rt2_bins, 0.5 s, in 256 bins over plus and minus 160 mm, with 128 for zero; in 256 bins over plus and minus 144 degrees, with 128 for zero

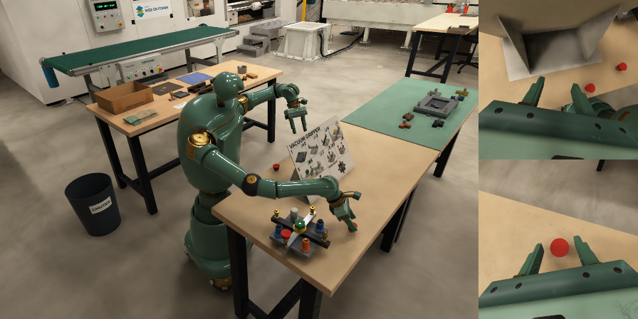R 779 -256 48, 57 8 -82, 14 -99 0, 60. L 457 191 196, 37 -43 -82, -75 -66 0, 52. Base. Camera 710 -1238 953, -33 77 -55, 93 37 -5

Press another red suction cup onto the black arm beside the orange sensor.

0 129 128 110 128 128 128 117 128 128 128 128 128 128 133 128 128 128
